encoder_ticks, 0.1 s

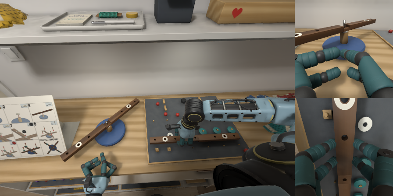R joints 40 86 -69 135 67 -72 72, 306 -297 58, 0 1 -100, 94 -35 0, 23, tips 19 -18 130, 19 21 131, -19 21 130, -19 -18 130. L joints -44 3 -18 116 -19 14 98, 375 70 72, 94 -34 -5, -34 -94 0, 0, tips 1 0 132, 19 -13 106, -19 -13 105, -19 13 105. Torso joints 723. Base. Head -24 46. Camera 125 -35 624, 64 -28 -72, -41 -91 0
2503,3024,1263,3582,2805,1231,2872,23,19,-18,130,19,21,131,-19,21,130,-19,-18,130,1549,2077,1842,3369,1831,2207,3163,0,1,0,132,19,-13,106,-19,-13,105,-19,13,105,723,0,0,2048,1774,2569

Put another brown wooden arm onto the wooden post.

2504,3017,1264,3580,2803,1219,2878,8,19,10,115,19,-22,103,-19,-21,104,-19,23,103,1549,2077,1843,3369,1831,2208,3163,0,2,0,133,19,-13,106,-19,-13,106,-19,13,106,723,0,0,2048,1775,2569
